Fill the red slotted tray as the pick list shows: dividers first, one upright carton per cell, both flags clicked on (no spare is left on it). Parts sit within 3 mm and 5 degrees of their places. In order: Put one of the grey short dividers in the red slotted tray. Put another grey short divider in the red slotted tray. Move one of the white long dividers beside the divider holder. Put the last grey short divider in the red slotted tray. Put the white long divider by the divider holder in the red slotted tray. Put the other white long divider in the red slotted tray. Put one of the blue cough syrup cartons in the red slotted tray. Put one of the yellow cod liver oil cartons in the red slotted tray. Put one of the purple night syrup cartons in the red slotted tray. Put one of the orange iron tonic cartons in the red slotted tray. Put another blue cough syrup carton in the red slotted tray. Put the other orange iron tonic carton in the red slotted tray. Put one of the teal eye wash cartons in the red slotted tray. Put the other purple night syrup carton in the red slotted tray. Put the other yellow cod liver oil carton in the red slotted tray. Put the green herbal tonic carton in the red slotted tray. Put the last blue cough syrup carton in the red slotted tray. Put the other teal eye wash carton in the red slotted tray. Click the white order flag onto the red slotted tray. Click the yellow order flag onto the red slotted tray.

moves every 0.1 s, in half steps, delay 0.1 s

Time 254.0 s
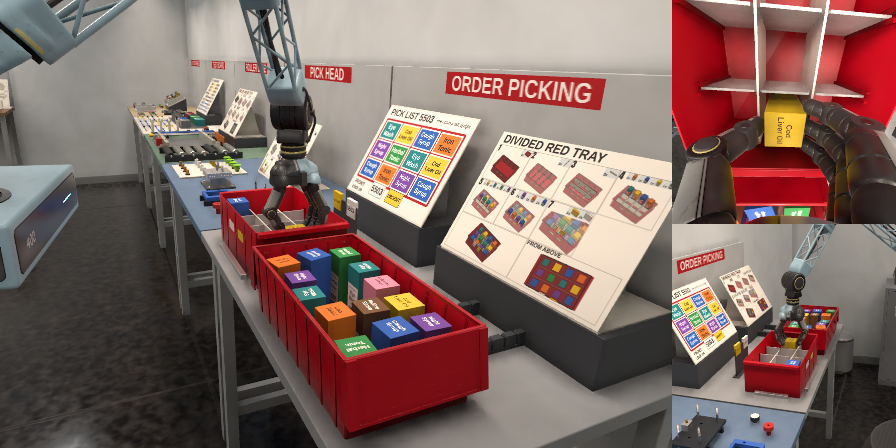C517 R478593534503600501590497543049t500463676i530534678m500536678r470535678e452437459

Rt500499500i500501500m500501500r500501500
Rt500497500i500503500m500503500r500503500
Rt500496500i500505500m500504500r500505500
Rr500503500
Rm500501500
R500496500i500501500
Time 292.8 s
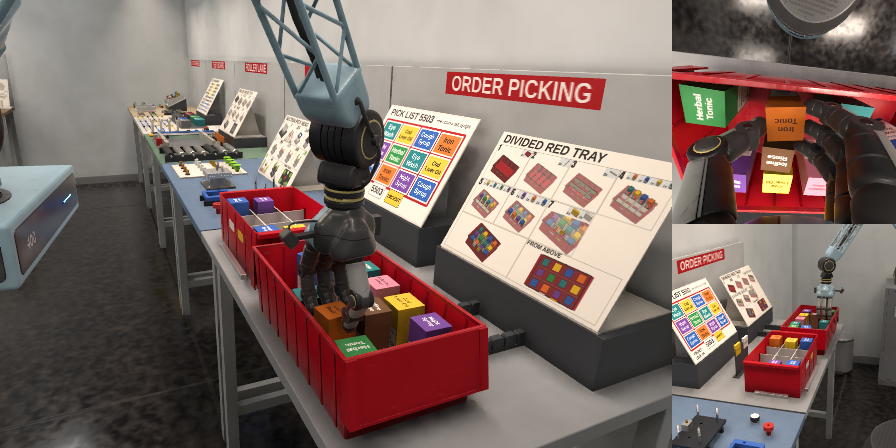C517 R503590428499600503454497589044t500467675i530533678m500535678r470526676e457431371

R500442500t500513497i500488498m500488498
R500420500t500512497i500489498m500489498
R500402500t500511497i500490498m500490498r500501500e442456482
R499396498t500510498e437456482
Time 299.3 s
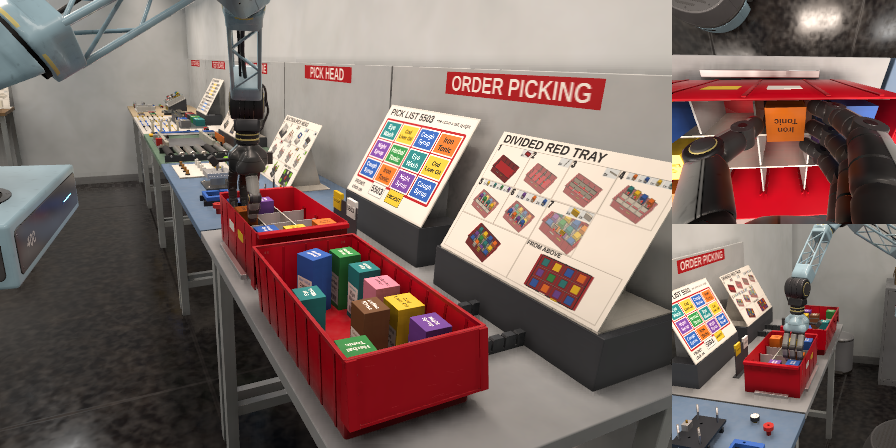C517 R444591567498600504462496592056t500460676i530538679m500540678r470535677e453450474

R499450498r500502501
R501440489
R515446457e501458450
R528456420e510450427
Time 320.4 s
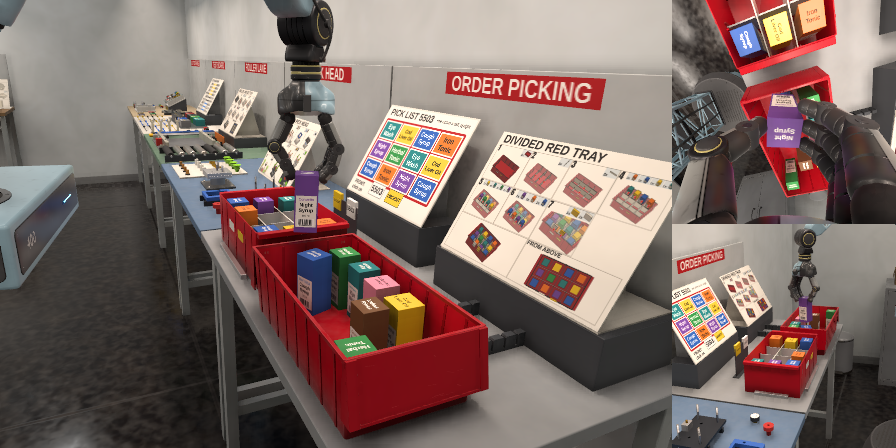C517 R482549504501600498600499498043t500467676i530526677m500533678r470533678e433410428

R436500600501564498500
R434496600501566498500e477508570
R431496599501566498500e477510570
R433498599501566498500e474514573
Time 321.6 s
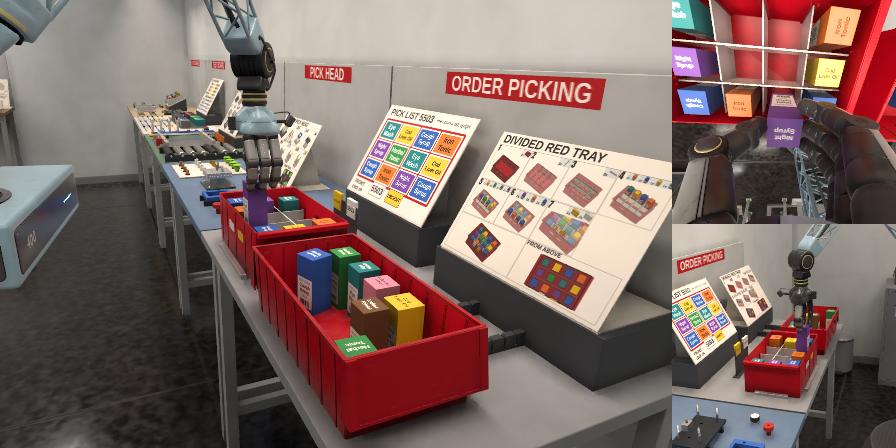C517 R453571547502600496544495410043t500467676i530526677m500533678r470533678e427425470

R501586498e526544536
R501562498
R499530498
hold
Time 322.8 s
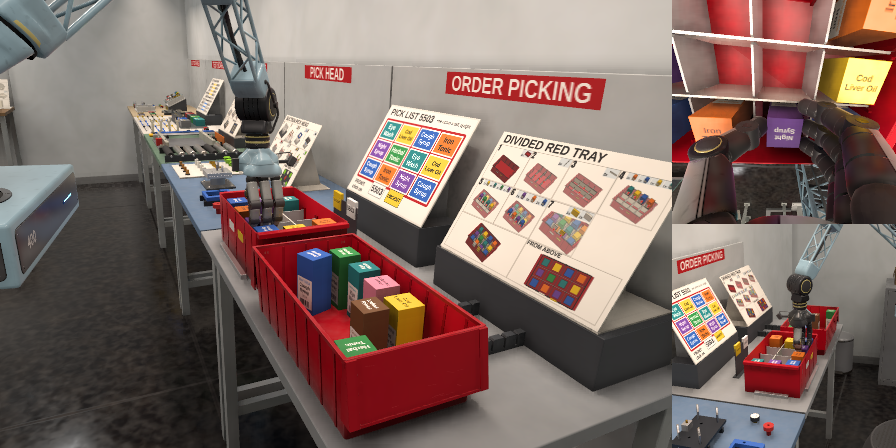C517 R454591547501600495545495411043t500467676i530526677m500533678r470533678e432434477

R499502498t500499500m500501500r500501500
Ri500501500
Rt500499500i500502500m500501500r500501500
Rt500499500m500501500r500501500
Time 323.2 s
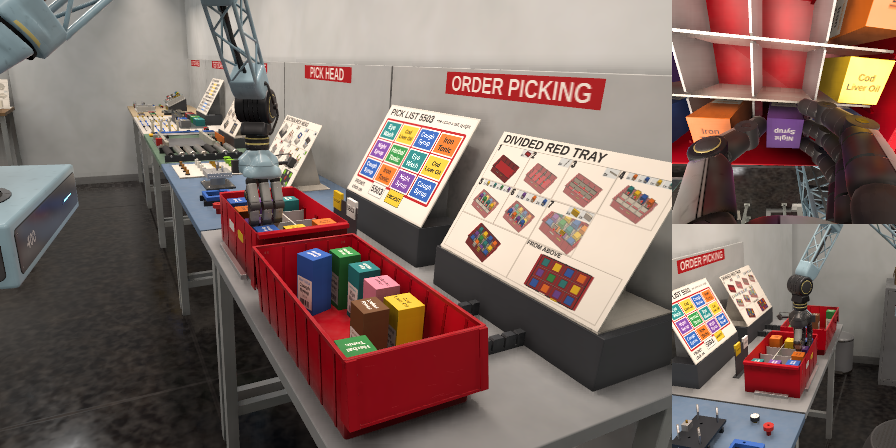C517 R453591547501600495545495411047t500465676i530527677m500535678r470534678e433434477

R500500500t500497500i500504500m500503500r500503500
Rt500495500i500507500m500504500r500504500
Ri500508501r500503500
Rt500497500m500501500r500501500
R500496500t500499500m500499500
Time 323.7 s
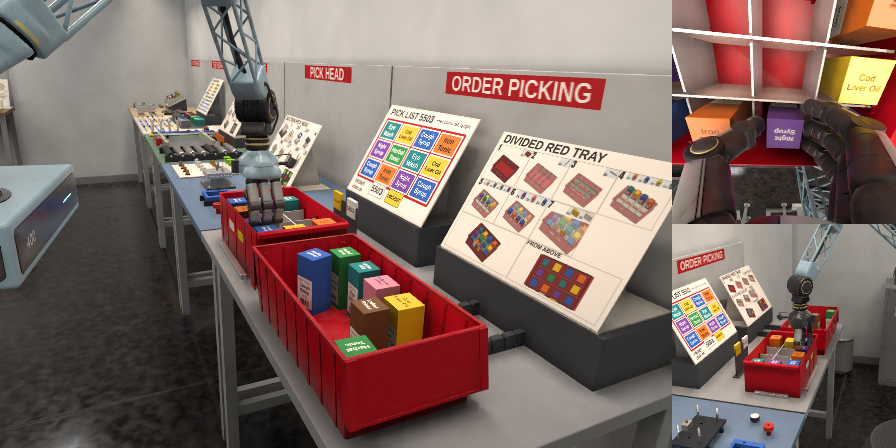C517 R453592547501600495545495411054t500461676i530535678m500538679r470537678e433435478

R500484500i500502500
R500468500
R499450498
R504442491
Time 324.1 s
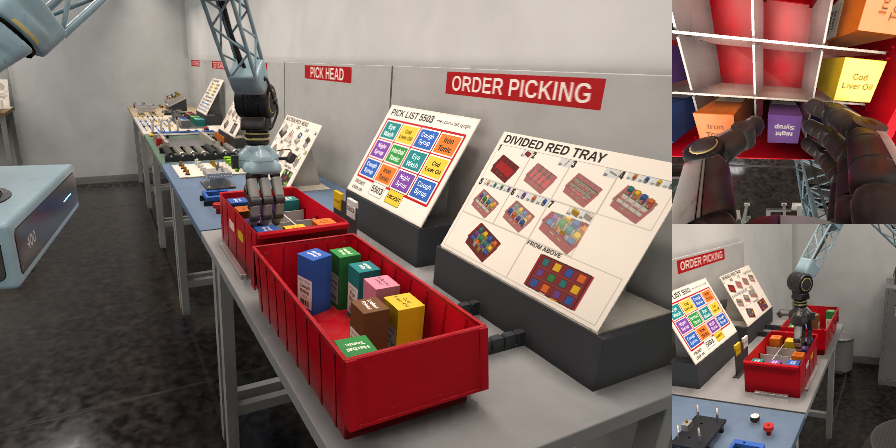C517 R453586547501600495545495411054t500461676i530537678m500537679r470537678e431431475

R527446462501502502500e505466449
R553458428i500501500e519466433
R573476402m500501500e528470426
R574488396500502500500e527474431
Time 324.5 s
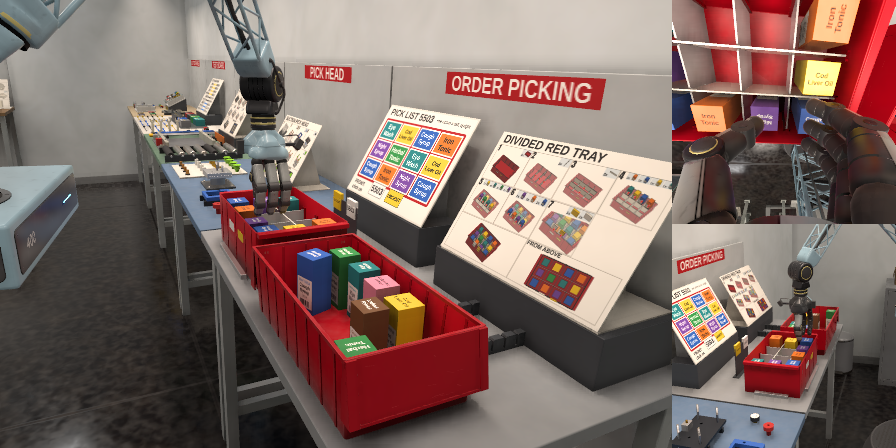C517 R462577535501600496544496410054t500461676i530537678m500537679r470537678e433424463

R572498396500502500500
R574500397t500499500r500501500
R575500393501502502500
R573498394
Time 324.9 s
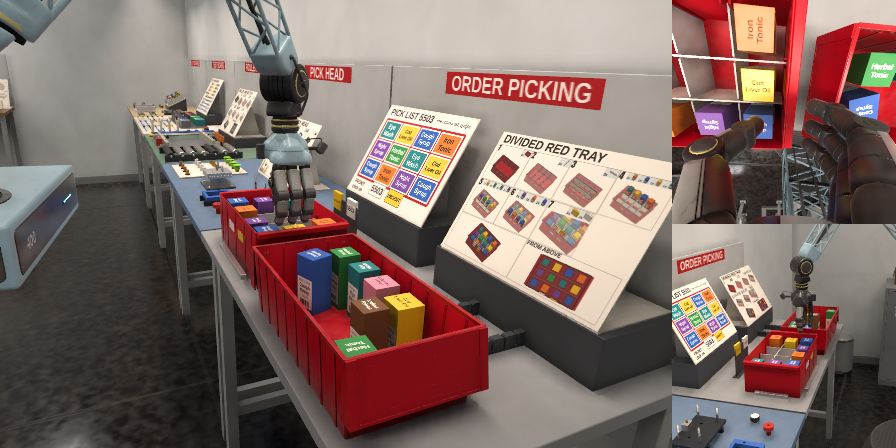C517 R475577517501600496543497410054t500460676i530538678m500538679r470538678e437421454

R575498393502502499500e529488430
R575500391502502499500e531492430
R576500389e529496430
R575500387500502500500e526498433
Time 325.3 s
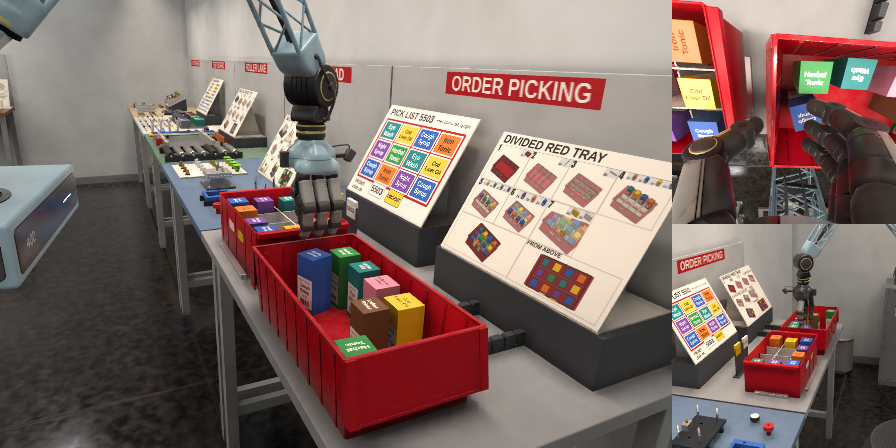C517 R492577493500600498542498409055t500460676i530538678m500538679r470538678e444419436

R574502389500502500500e526502433
R575502391500502500500e526504435
R577502393500502500500
R577500395502502499500
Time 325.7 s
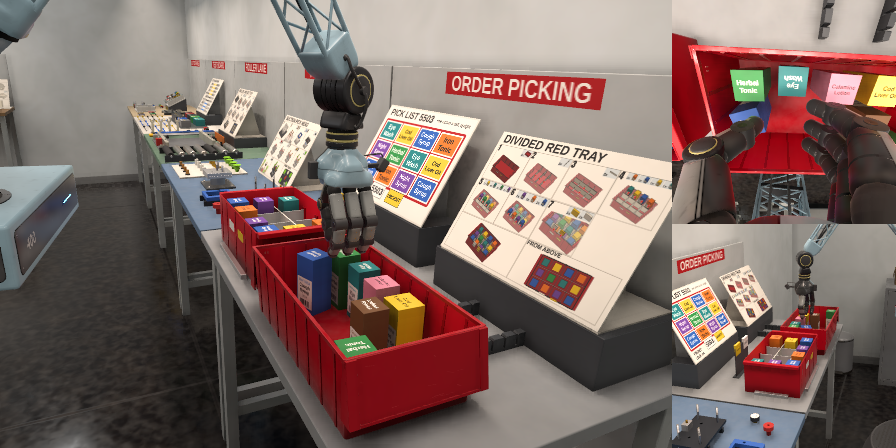C517 R507577471500600499541499409055t500460676i530538678m500538679r470538678e450420423

R579498394502502499500
R579498394
R576500397500502500500e529518437
R568506407
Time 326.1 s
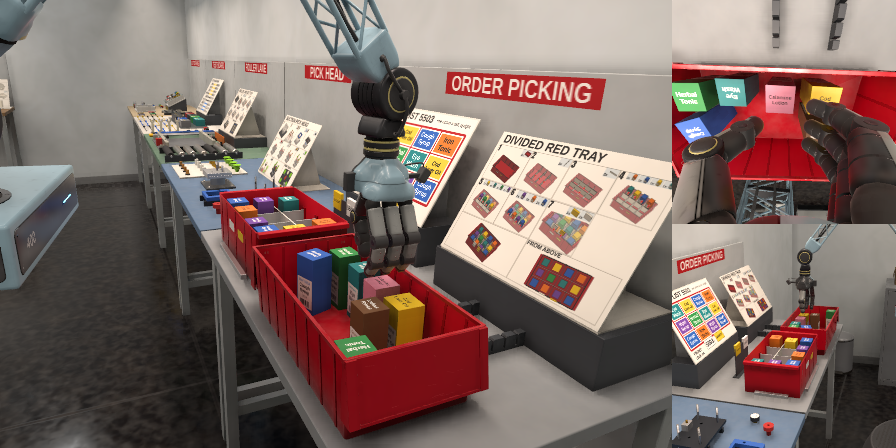C517 R521577452500600500540500408055t500460676i530538678m500538679r470538678e453422414

R548518431502502499500
R527528462
R509522487
hold
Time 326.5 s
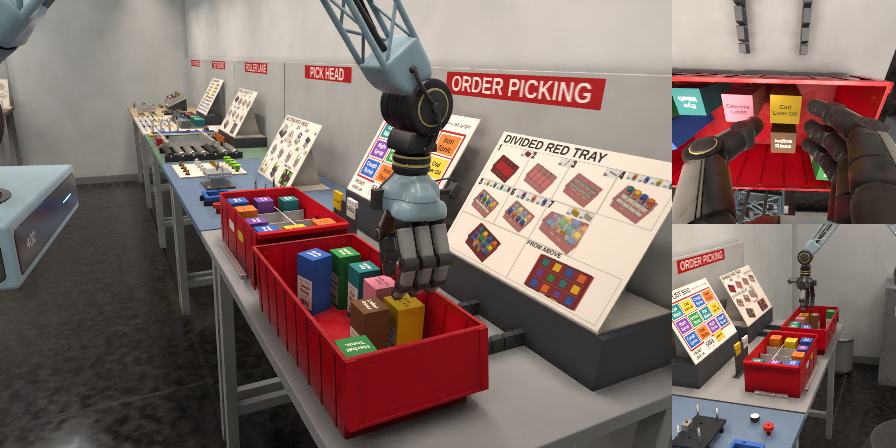C517 R529581440499600501539501408055t500460676i530538678m500538679r470538678e460427404

hold
hold
hold
R499514498
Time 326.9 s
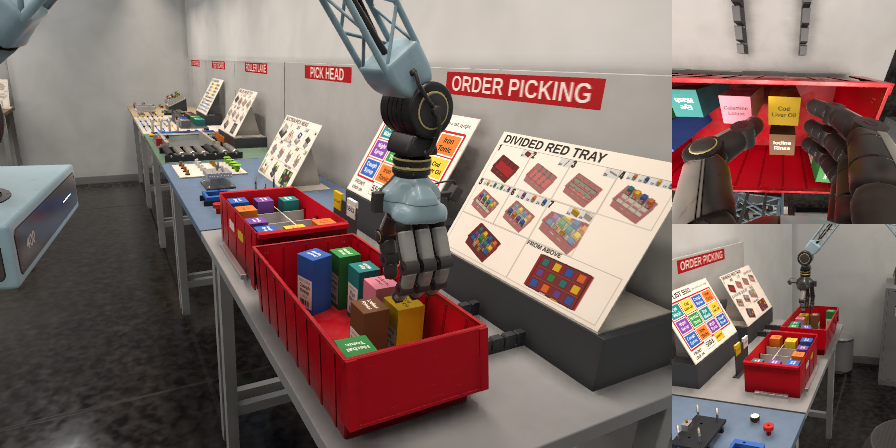C517 R530581440500600501539501408055t500460676i530538678m500538679r470538678e460427405

R499526498
R499534498
R498532501
R498526499
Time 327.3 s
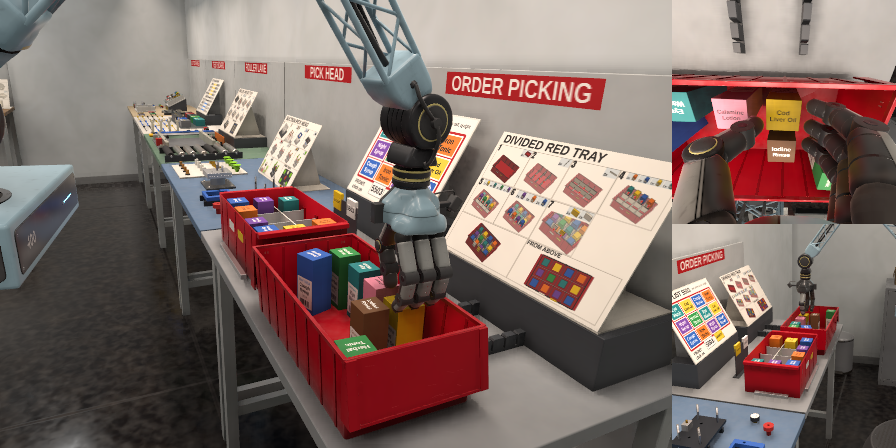C517 R529587440500600501539501408055t500460676i530538678m500538679r470538678e462430406

R498520499
R500518500
R498516499
R500514494
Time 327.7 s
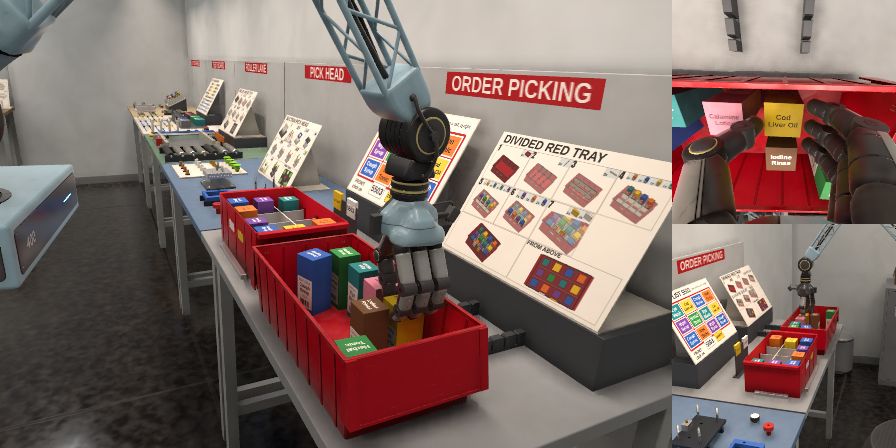C517 R529590440500600501539501408055t500460676i530538678m500538679r470538678e464431406

R502510491t500502500i500498500m500498500r500498500
R502506493t500503500
R500502500t500507499i500497499m500496499r500496499
Rt500510498i500495499m500495499r500495499
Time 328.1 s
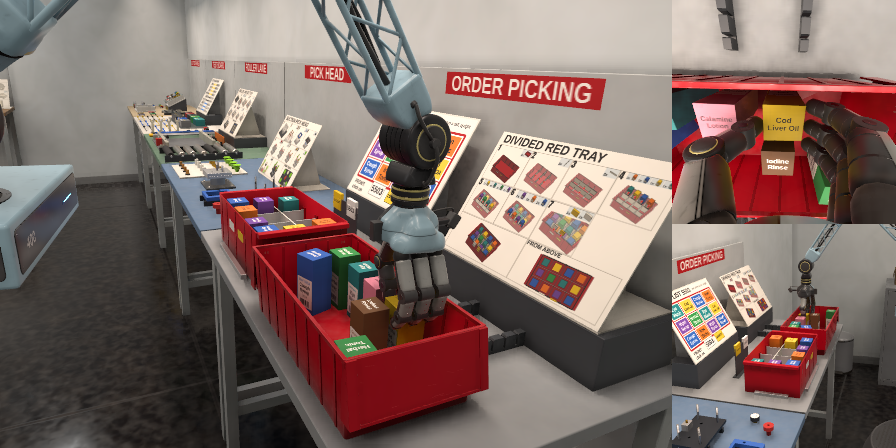C517 R529592438500600501539501408051t500462676i530536678m500536678r470536678e465432406

Rt500515496i500493498m500492498r500493498
Rt500522493i500488498m500488497r500490498
R500492500t500520494
R498478501t500519495i500486498m500484497r500492499
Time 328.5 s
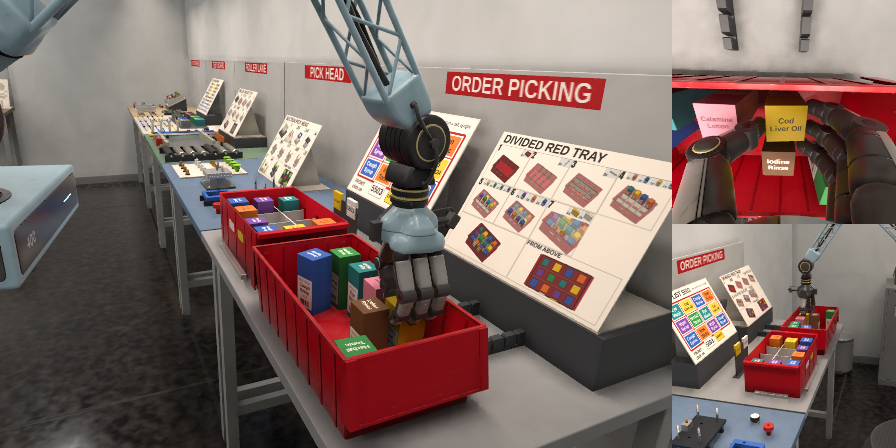C517 R529592438500600501539501408046t500467675i530535678m500536678r470528676e465432406

R498454501t500516496i500486497m500484497r500496500e478476487
R498430501t500514496i500487497m500485497r500499500e467464484
R500412500t500511497i500490498m500489498r500502501e457458485
R502400501t500509498i500492498m500491498r500504501e451454488
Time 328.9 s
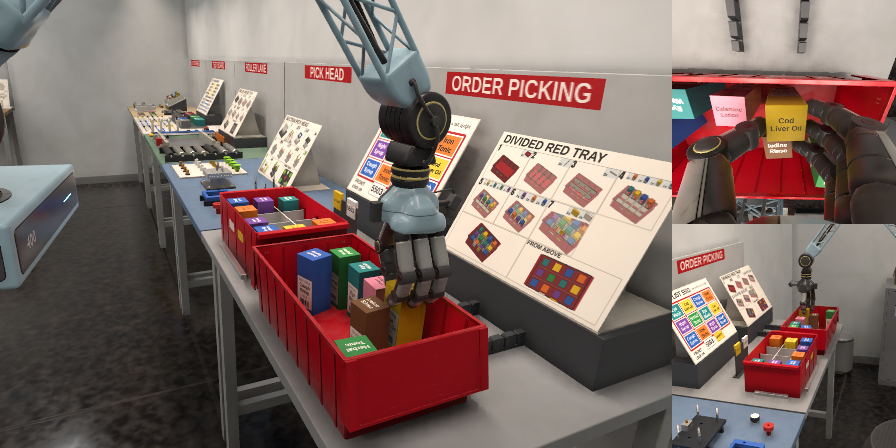C517 R529582438500600501539500408046t500467675i530535678m500536678r470524676e461428404

R504398499t500508499r500504501e449456489
R503400497t500507498e452460490
R501416498t500507498r500502500e461468492
R500438500i500494499r500502500e472478495
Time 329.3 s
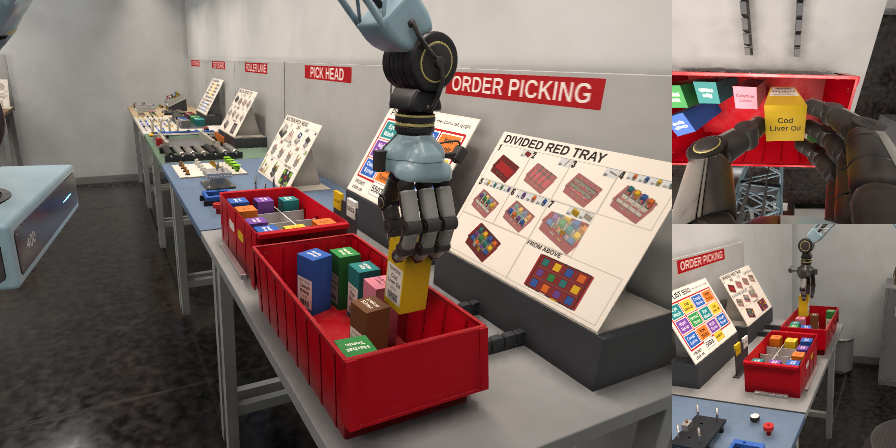C517 R530560438500600501539500408047t500465676i530534678m500535678r470528677e448417402

R500464500i500494499r500501500
Rt500510498i500493499
Rt500511498m500491499r500499500
R500500500i500492499r500498500
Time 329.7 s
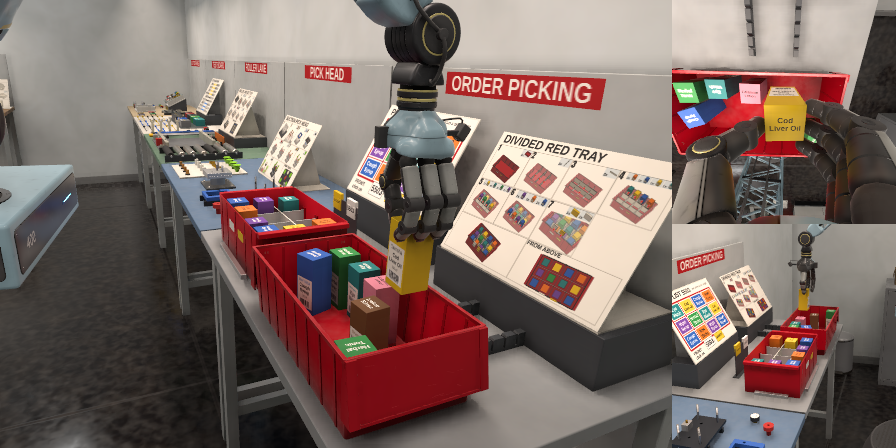C517 R530556438500600501539501408047t500465676i530534678m500535678r470529677e446415401

Rt500511497m500490498
R499496502t500510498r500499500
R493482512t500509498i500493498m500491498r500501500
R487468530t500508498m500492498r500502500
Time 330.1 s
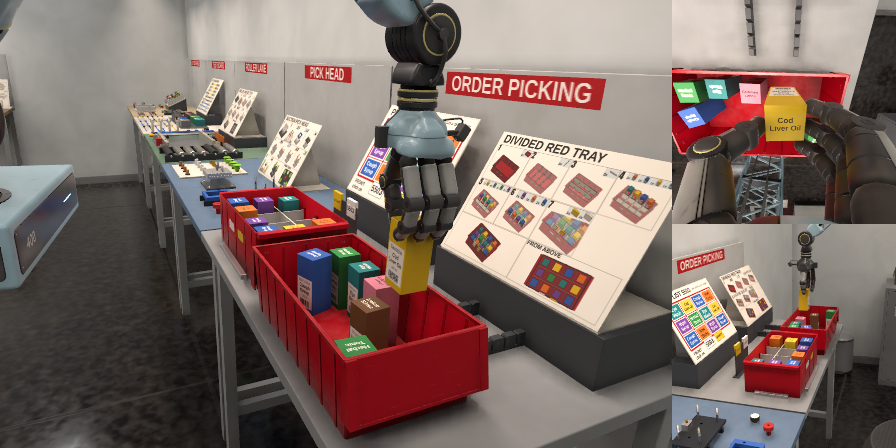C517 R529555439500600501539501408047t500465676i530534678m500535678r470527677e446415402

R474470565498498501500t500507498
R464482597i500494499
R457492617498500501500e491496552
R458496621t500510498i500494499e495500551
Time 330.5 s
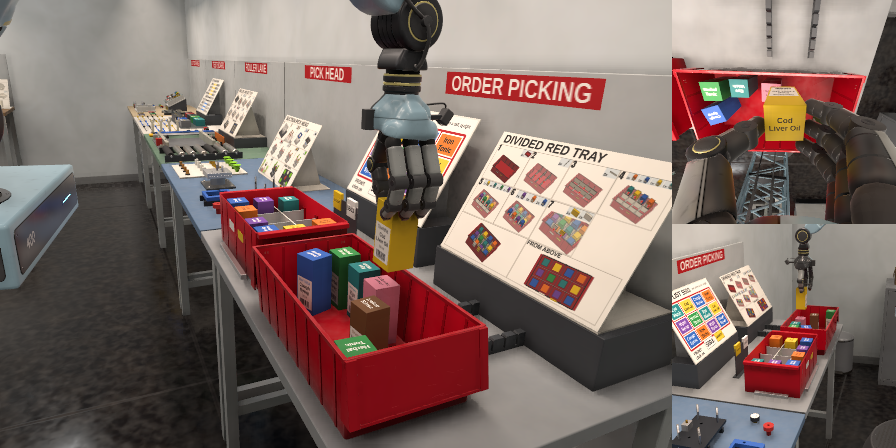C517 R524551453500600500540500408047t500465676i530534678m500535678r470529677e443413407

R456498621i500493499r500499500e500504554
R456500623m500492499e500506556
R454500622e499506558
R451498621e497508559
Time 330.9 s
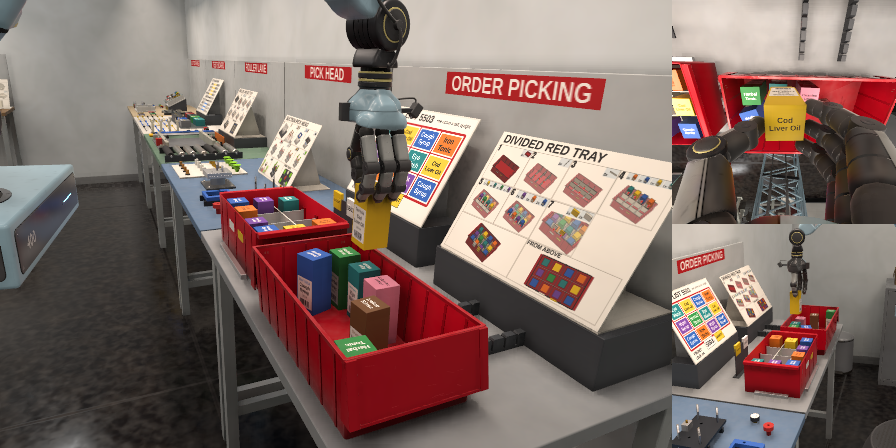C517 R515551478500600499539499408047t500465676i530534678m500535678r470528677e442413418

R451496621499500498500t500509498e496510561
R450496625t500508498i500494498m500492498r500501500e498514563
R448498624e499518565
R450500623e499520566
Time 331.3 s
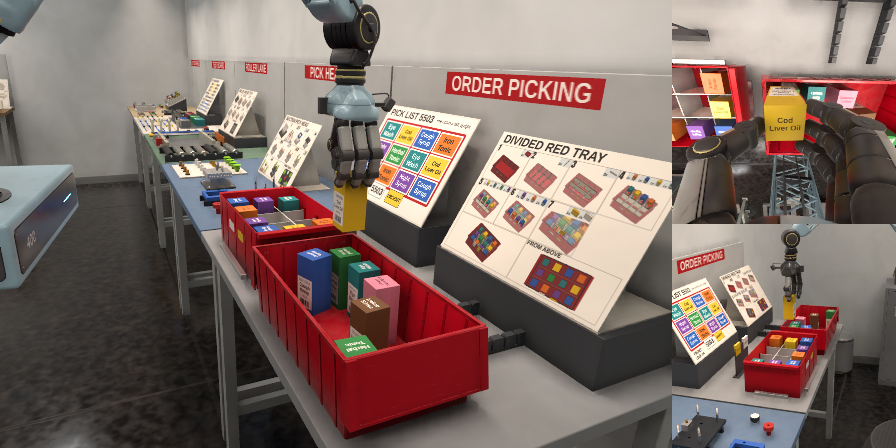C517 R505550502500600498539498408047t500465676i530534678m500535679r470528677e442415430

R451502621500500500500i500494499e500524568
R454502622t500509498e502528570
R454502622r500499500e500530570
R453500620i500493499e499532573
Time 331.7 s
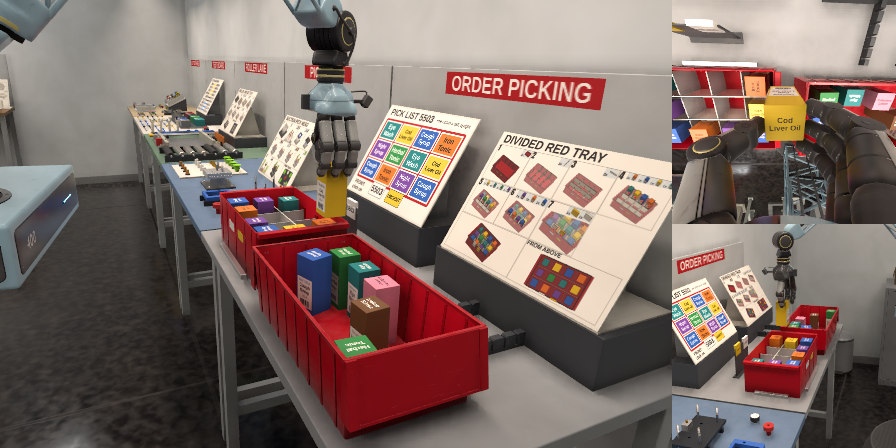C517 R495551530500600498539498408047t500465676i530534678m500535678r470529677e442422448

R451498619499500498500e495534574
R451498619
R451498619
R451498619
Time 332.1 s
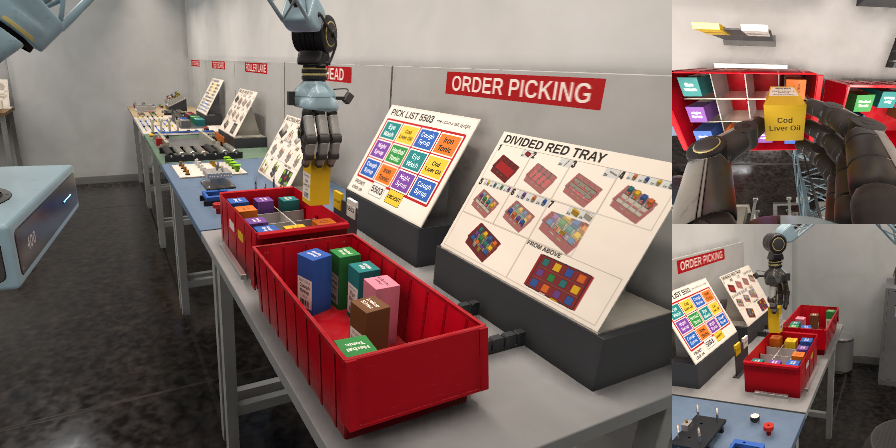C517 R485551554500600497539497408047t500465676i530534678m500535678r470528677e440429463

R450506617500500500500
R451520612e492558579
R461550595e499566575
R474578573e504570569
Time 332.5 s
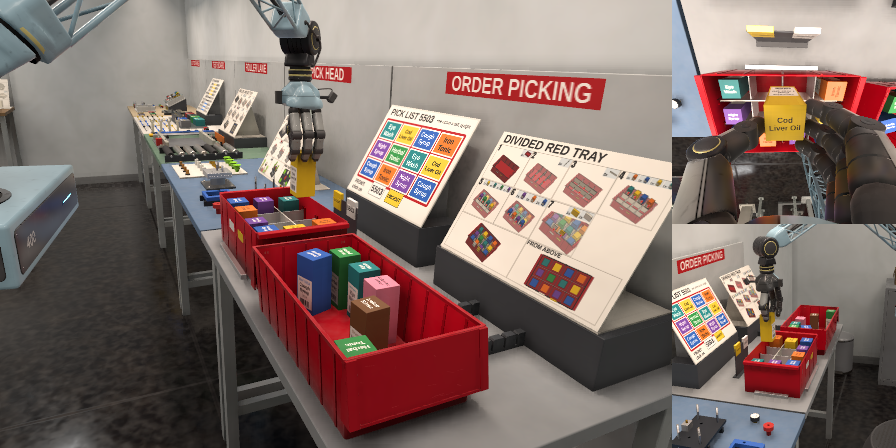C517 R476553574500600496539496408047t500465676i530534678m500535678r470528677e438437475

R488600540e510564551
R496610516t500508498i500494498r500501500e514554536
R499610498e517546524
R497604495e514544523
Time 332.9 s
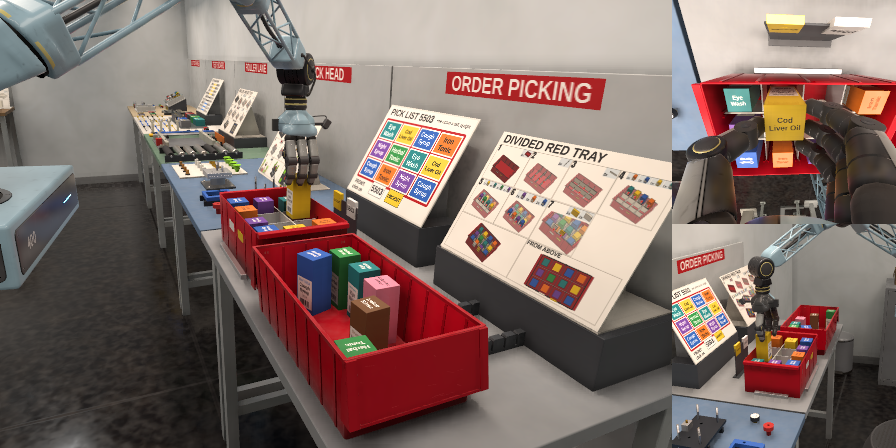C517 R474576582500600496539496408047t500465676i530534678m500535678r470529677e440453488

R497584497i500494499e513536517
R499560498t500509498e508528514
R503528497t500510498m500492498r500499500e505514509
R501508498i500493499e502506506
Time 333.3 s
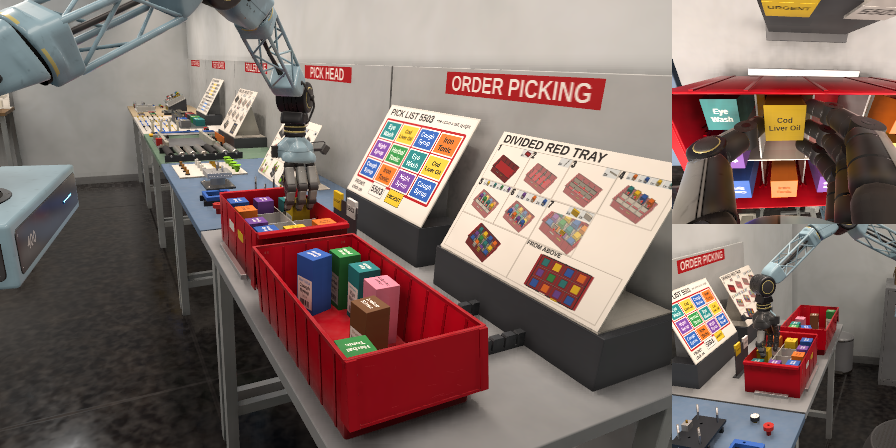C517 R473589582500600496539496408047t500465676i530534678m500535678r470529677e442459491

Re501500502
hold
hold
hold
R500506500499500498500t500508498i500494498r500501500
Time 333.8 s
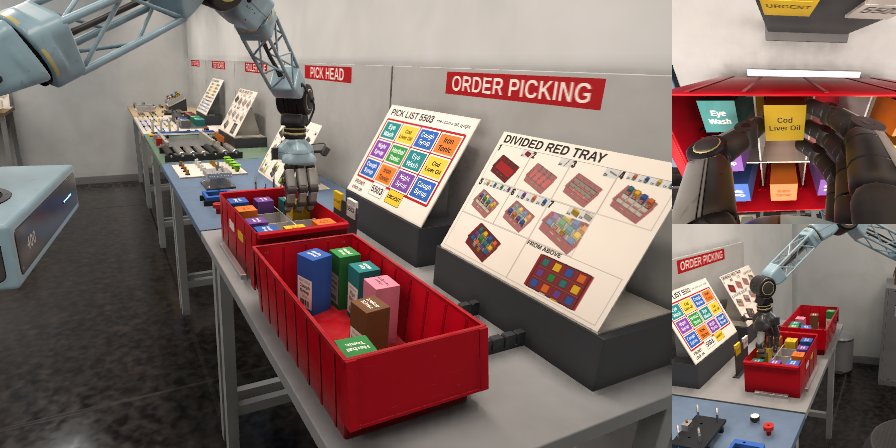C517 R473589582500600496539497408047t500465676i530534678m500535678r470528677e442459491

R502514501499502496500
R502518499
R500514500t500506499i500496499m500494499
R499508498t500502500i500499500m500498500
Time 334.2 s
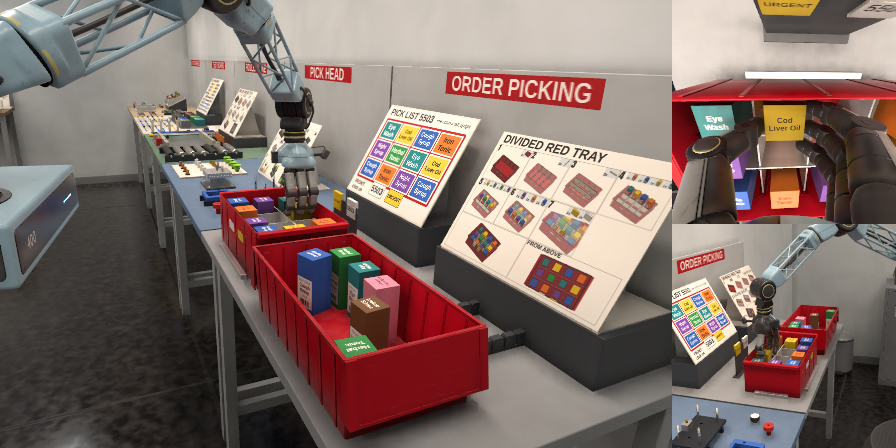C517 R474592582502600496538495408047t500465676i530534678m500535678r470529677e441460492

Rt500499500i500500501m500501500
Ri500501500
Rt500499500m500501500r500501500
Rt500499500i500501500r500502500
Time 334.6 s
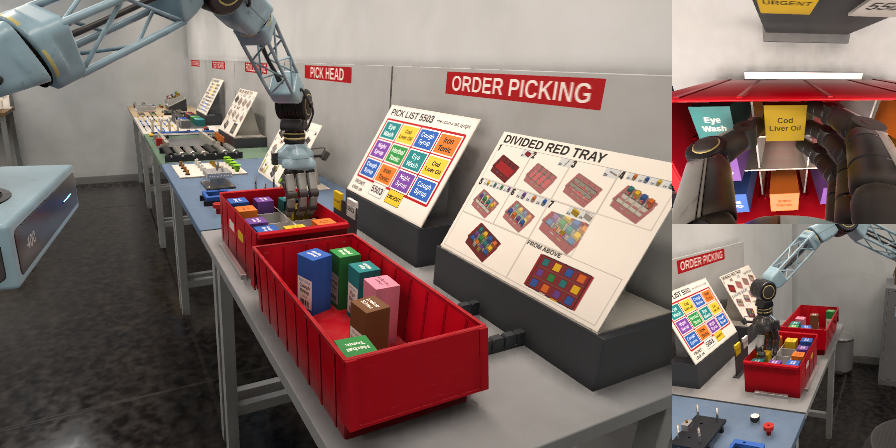C517 R474593582502600496538496408050t500463676i530536678m500537678r470529677e441461492

Rt500497500i500503500m500503500r500504500
Rt500495500i500505500m500505500r500505500
Ri500504500
Rt500497500i500501500m500501500r500505501
R499496498t500499500m500499500r500505501
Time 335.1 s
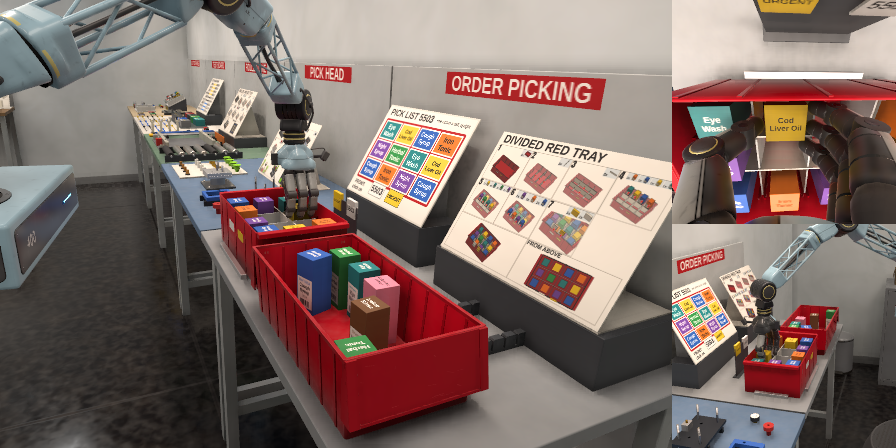C517 R474593582502600496538496408058t500460676i530540678m500541678r470534677e441461493

R502482499m500498500
R502466499
R502448499
R505442488t500501500i500499500m500498500e502466475
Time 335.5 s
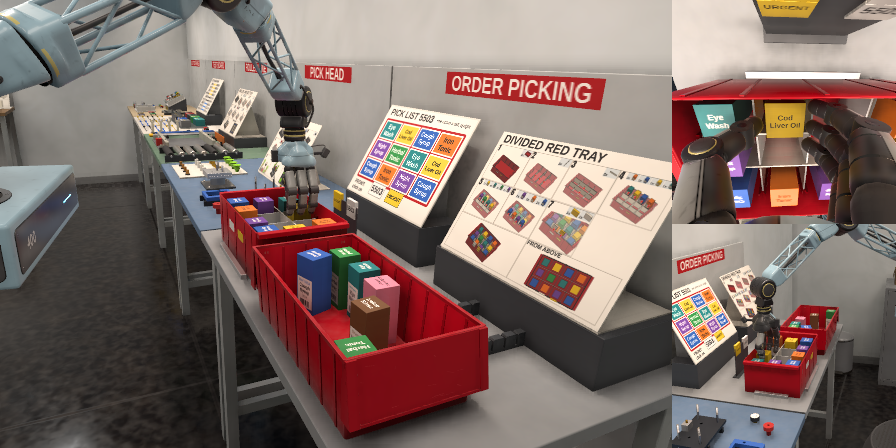C517 R474590582502600496538496408058t500459676i530539678m500540678r470538678e441459492

R523444453500498500500
R540460409t500502500i500498500m500498500r500499500
R549476381501498502500t500503500
R548492376501498502500t500506499i500497500m500497499r500497500e530444419
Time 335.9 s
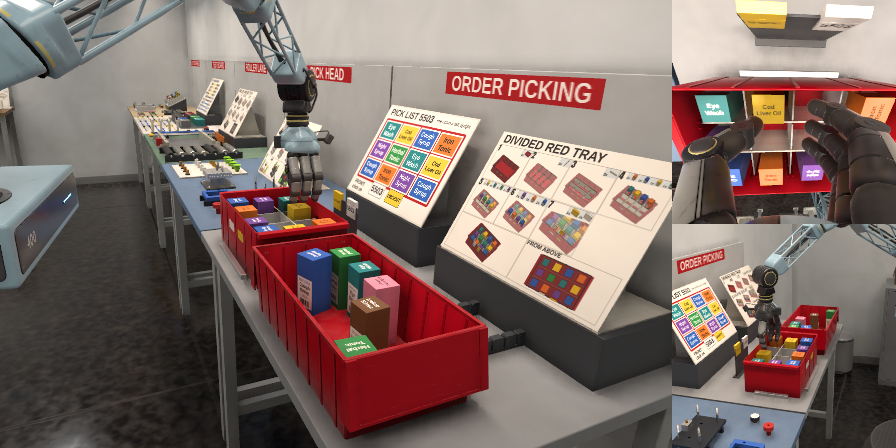C517 R478580573502600496539496408056t500460676i530538678m500538678r470538678e442449483

R546498376501496502500t500501500i500499500m500499500r500499500e528452420
R546500376i500499500m500499500r500499500e525458423
R546498376498498501500e522462426
R546500378498498501500t500499500
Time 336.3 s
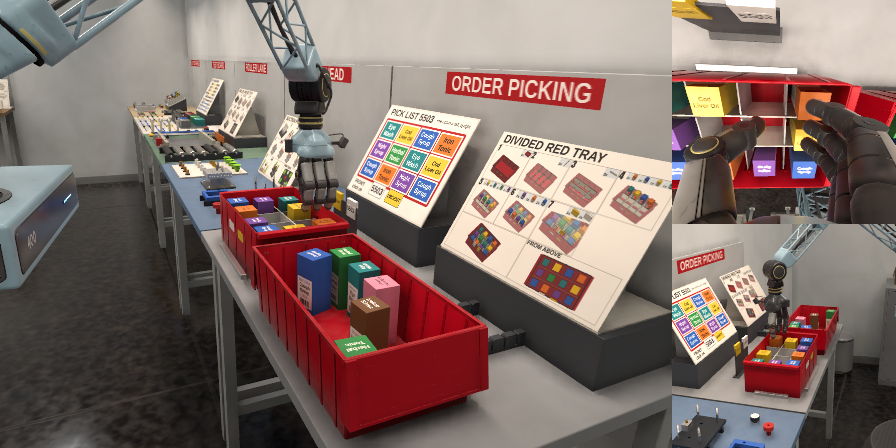C517 R487579549502600497541497409051t500462676i530537678m500537678r470536678e447438467

R547500380
R546500378498498501500
R546496376498496501500e517474425
R546496376
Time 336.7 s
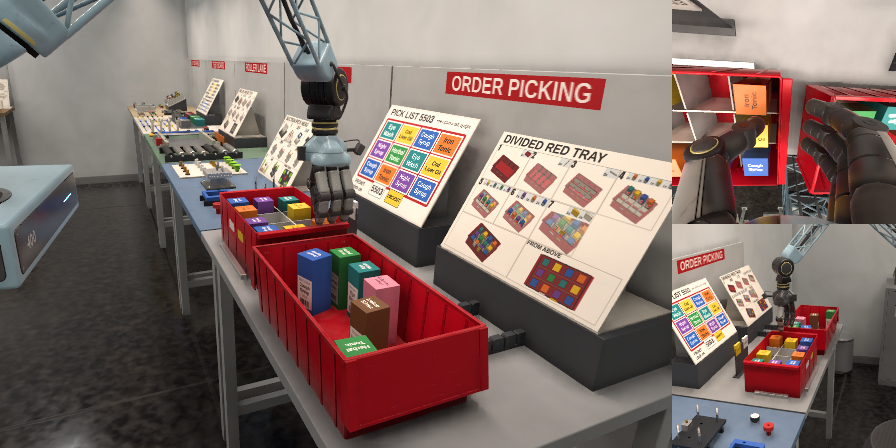C517 R497579521502600497542496409052t500462676i530537678m500537678r470536678e451430449

R544498377501498502500
R538502386501498502500
R527514414
R519522447e516506475
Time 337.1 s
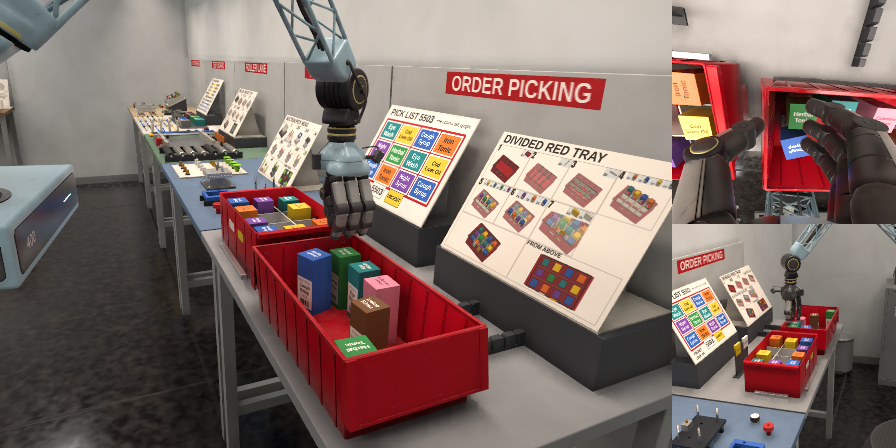C517 R506579497501600497544497410052t500462676i530537678m500537678r470536678e454427436

R509518479e512508491
Re505504497
hold
hold
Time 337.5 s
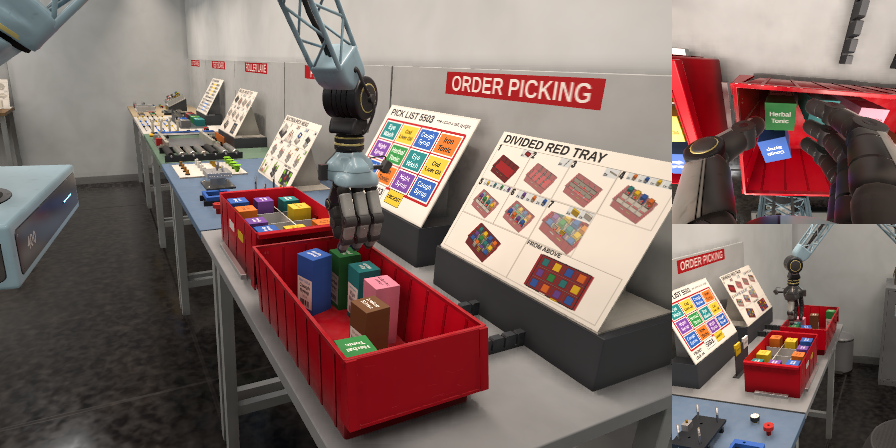C517 R507581493501600497544497410052t500462676i530537678m500537678r470536678e455428435

R500500500
R498508501
R497520503
R497532505500498500500
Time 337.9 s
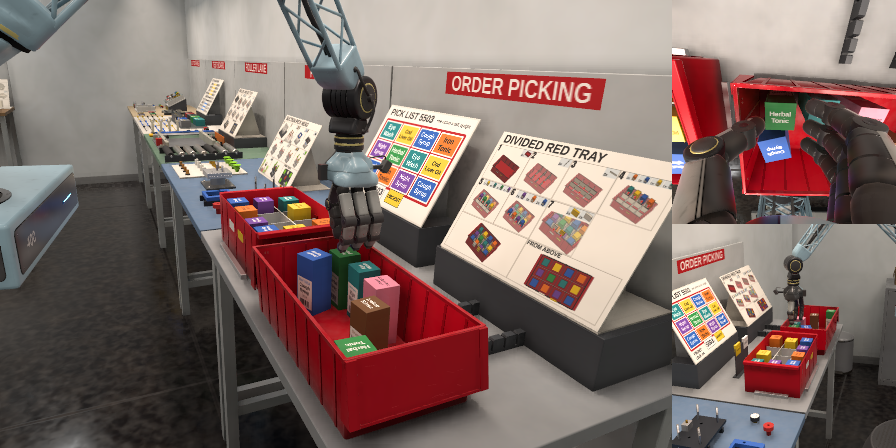C517 R507582493501600497544497410052t500462676i530537678m500537678r470536678e455428435

R499534504
R501530502
R499526502
R499518502
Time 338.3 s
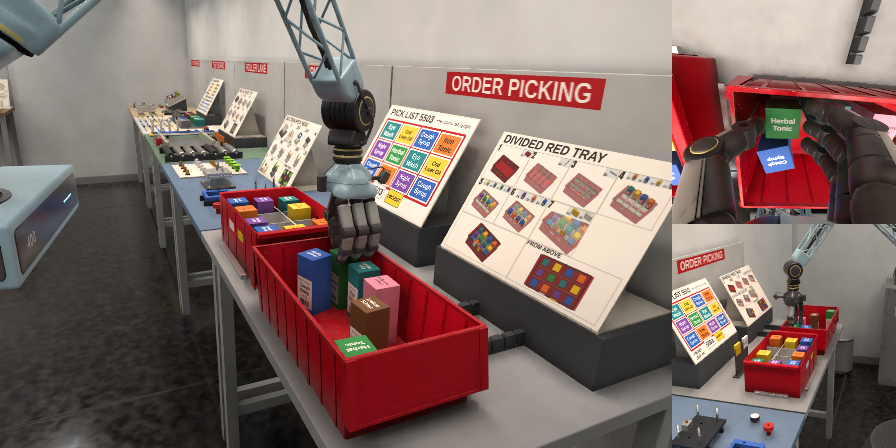C517 R507588494501600497545497411052t500462676i530537678m500537678r470536678e458431438

hold
hold
R500502500
Rt500503500i500496500m500496500r500497500
Rt500504500i500495500m500495500r500495500
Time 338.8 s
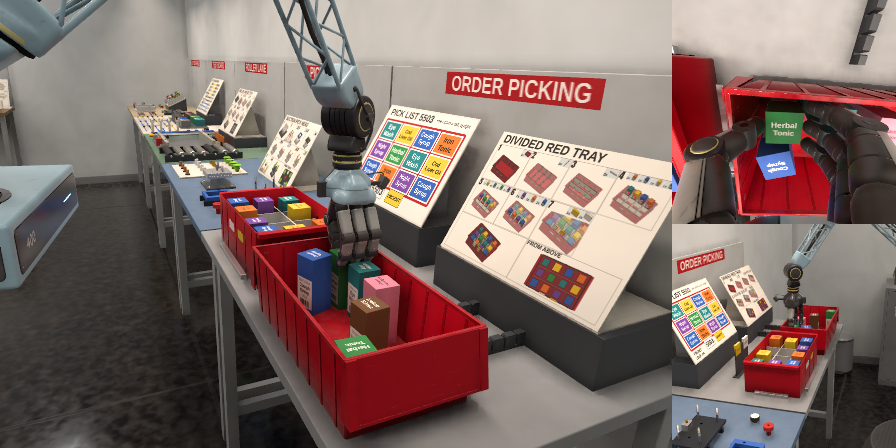C517 R507590494501600497545497411050t500462676i530536678m500536678r470536678e459432438

Rt500504500i500495500
Ri500499500m500498500r500499500
Rt500512497i500495499m500493498r500495499
Rt500521494i500491498m500488497r500490498
R500492500
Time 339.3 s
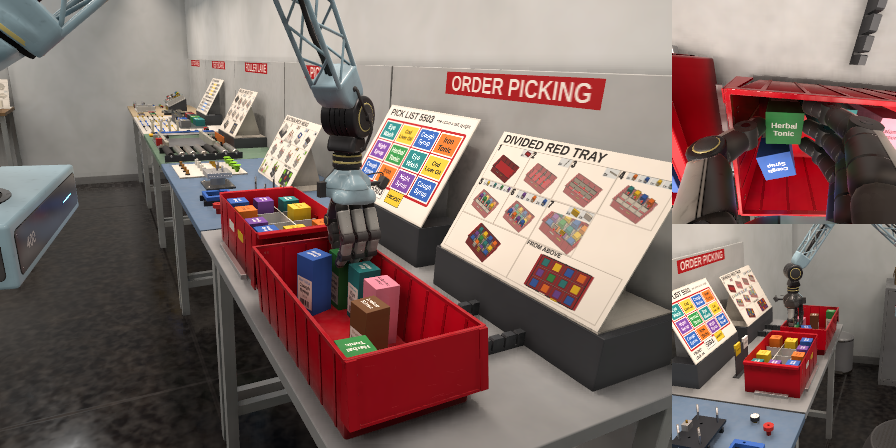C517 R507591494501600497545497411045t500465676i530531678m500534678r470533678e459433439

R498478501i500491498m500487497r500489498
R498454501t500516495i500493498r500490497
R498430501t500515496i500494498m500488497r500491498e472464474
R498410501t500513497i500495499m500489498r500492498e465456468
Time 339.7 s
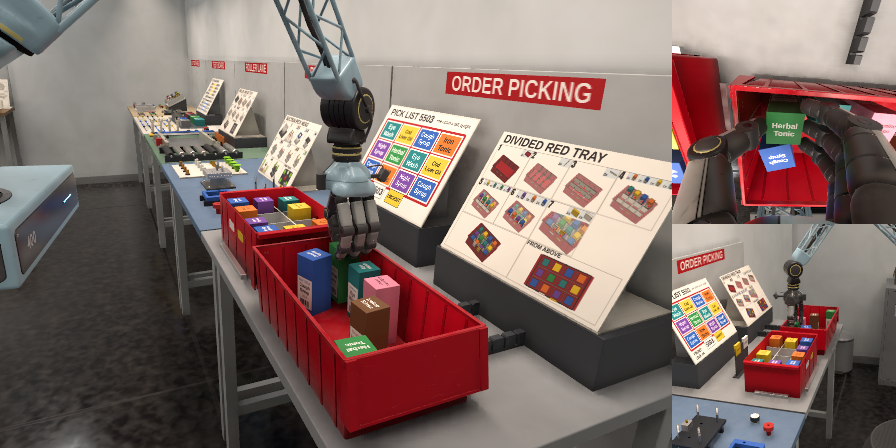C517 R507583494501600497545497411044t500466675i530530678m500534678r470533678e455428436

R500398500t500512497i500496499m500490498r500493498e460452467
R502396499e457454470
R502398499t500512497i500497499m500491498r500494499e459460472
R500416500t500511497e465468476
